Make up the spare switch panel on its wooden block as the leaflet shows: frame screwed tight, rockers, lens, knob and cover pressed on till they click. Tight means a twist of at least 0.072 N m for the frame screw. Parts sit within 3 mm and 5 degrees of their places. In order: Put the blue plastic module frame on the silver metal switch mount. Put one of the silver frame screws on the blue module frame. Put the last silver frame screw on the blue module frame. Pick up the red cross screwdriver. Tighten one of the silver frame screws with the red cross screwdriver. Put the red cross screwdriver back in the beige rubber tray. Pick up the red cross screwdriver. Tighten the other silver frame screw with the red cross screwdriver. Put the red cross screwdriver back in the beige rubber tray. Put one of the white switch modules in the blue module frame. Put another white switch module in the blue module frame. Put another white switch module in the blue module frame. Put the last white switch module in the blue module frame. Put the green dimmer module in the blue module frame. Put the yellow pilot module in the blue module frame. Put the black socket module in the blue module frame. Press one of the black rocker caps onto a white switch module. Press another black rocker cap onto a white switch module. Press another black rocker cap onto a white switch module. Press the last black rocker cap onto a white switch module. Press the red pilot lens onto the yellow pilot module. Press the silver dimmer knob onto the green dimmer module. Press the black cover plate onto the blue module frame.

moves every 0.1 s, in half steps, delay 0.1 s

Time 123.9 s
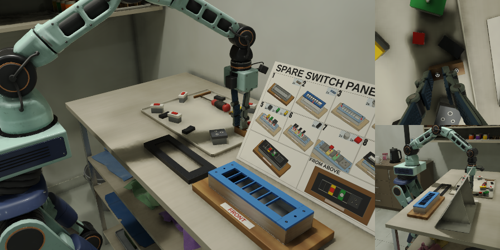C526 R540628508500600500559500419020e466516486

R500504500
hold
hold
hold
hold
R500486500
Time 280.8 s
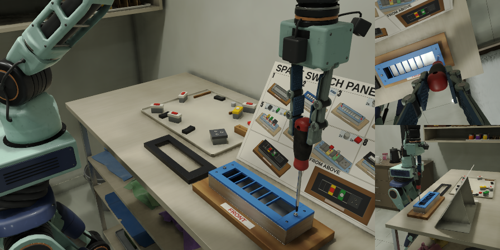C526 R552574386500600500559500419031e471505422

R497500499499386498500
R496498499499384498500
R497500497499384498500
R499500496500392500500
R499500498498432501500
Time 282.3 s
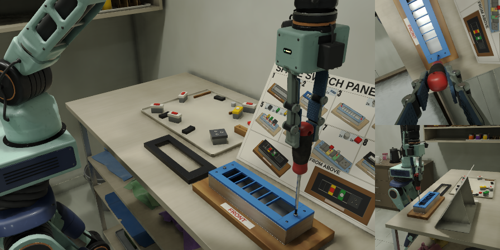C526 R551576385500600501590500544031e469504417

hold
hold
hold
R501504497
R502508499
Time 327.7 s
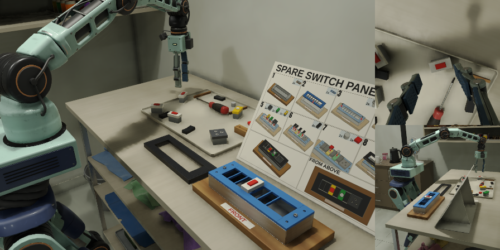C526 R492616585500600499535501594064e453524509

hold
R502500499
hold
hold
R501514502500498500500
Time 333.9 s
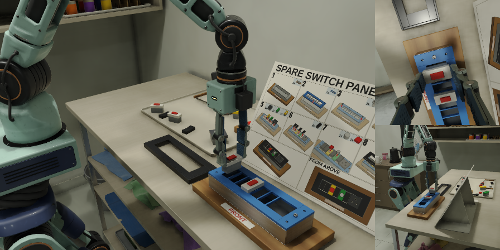C526 R524610427500600500583500556048e454486434

R500510500
R500510500
R500510500
R500510500
R500510500
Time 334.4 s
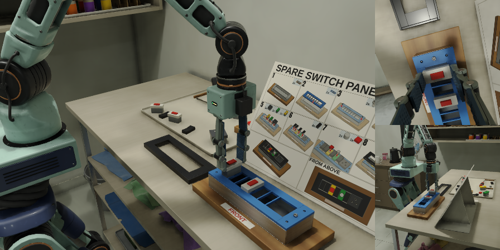C526 R524613427500600500583500556048e456487434

R500510500502502499500
R500512500
R501512502500500500500
R501510502
R501510502
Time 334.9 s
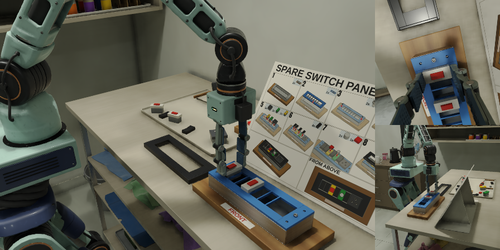C526 R524616427500600500583500556048e457488434

R501510502
R501510502
hold
R500500500
hold
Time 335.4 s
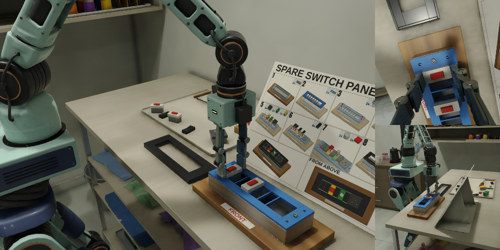C526 R524617427500600500583500556048e458489434

hold
hold
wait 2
R501500502500500500515
R501500502500500500510
hold
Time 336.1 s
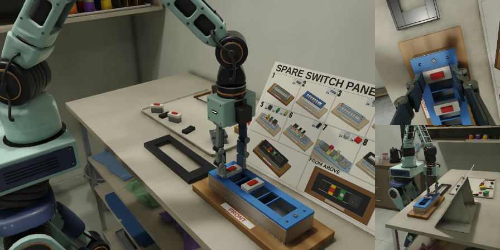C526 R524617427500600500583500556050e458489434

hold
R499494498
R499474498
R495458510
R483460539500504500500
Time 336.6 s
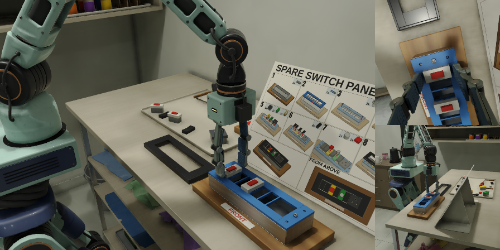C526 R524615427500600500583500556059e457488434

R469470573500510500505
R459482600500516500500
R453492612500522500500
R450498617501522502500
R450500617501520502500
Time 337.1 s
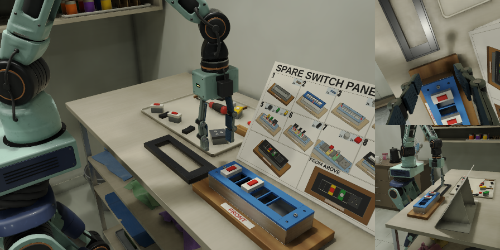C526 R515608447501600500589499546064e447481443

R452500617501520502500
R449502615501520502500
R450500617503518501500
R450500617502518499500
R451500615500520500500
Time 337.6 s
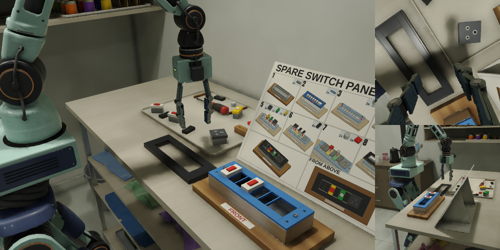C526 R502608478500600500596500529064e441478455

R451500615501520502500
R450500617503520501500
R451500615503518501500
R451500615503518501500
R452500617502520499500
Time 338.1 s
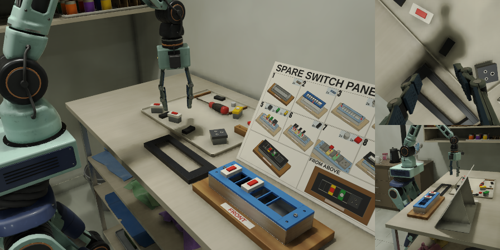C526 R488608510500600499599500511064e438480467

R450500617502520499500
R450500617503520501500
R450504617501520502500
R453510608500520500500e486530566
R458518596502518499500
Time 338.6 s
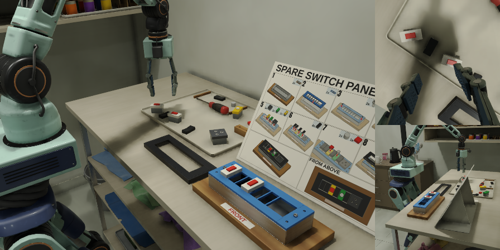C526 R475608541500600499600500492064e436486483

R469526578502512499500
R483538545503506501500
R493542523
R498526507
hold
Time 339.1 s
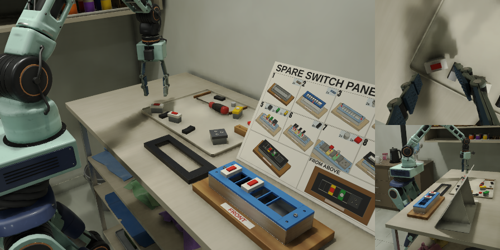C526 R468616559500600499598500482064e435494496

hold
hold
hold
R498518501
R498534501
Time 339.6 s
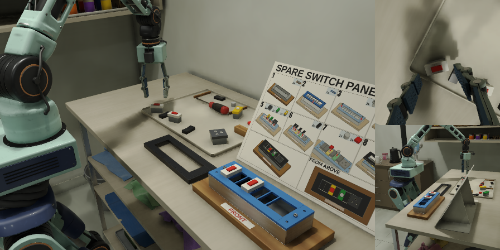C526 R468617559500600500598500482064e435494496

R499542503
R501536502
R500526500
R500516500
R500508500
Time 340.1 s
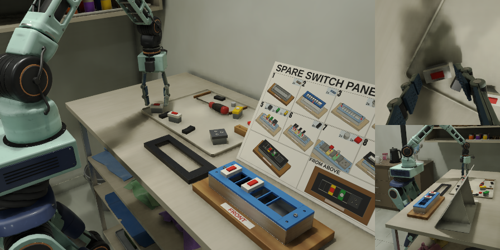C526 R467626559500600500598500482064e437498500

R500502500
hold
R500500500500500500477
R500500500
hold
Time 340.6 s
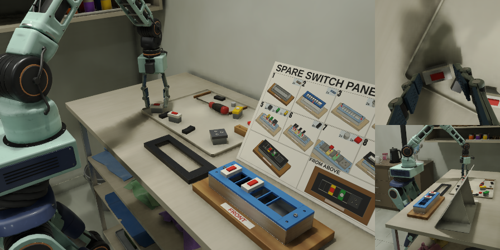C526 R467627559500600500598500482057e437499500

hold
hold
hold
R500500500500500500491
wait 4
R500472500
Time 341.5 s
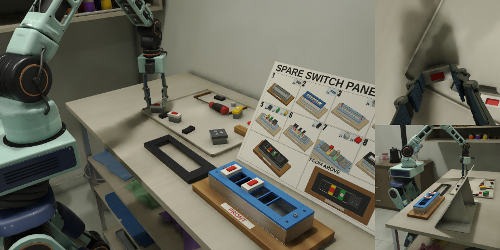C526 R467627559500600500598500482048e437499500

R501444497
R505418488
R509412476
R521418449500494500500
R535434419500486500500
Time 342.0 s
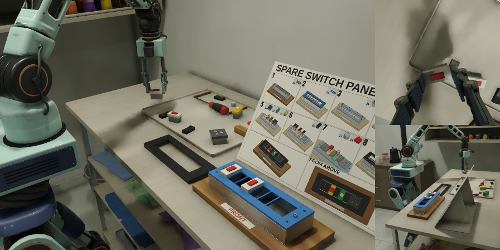C526 R469609556500600501599500483048e434491492

R544458397498482501500
R548480390498480501500
R549496387497480499500
R551500385497482499500
R551500385498482501500
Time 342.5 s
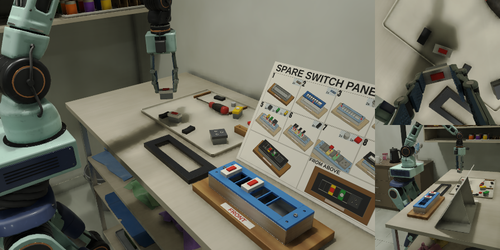C526 R481601527500600501600500500048e434481474

R549500387498482501500
R551500385497482499500
R551500385497482499500
R549500387498482501500
R549500385498482501500
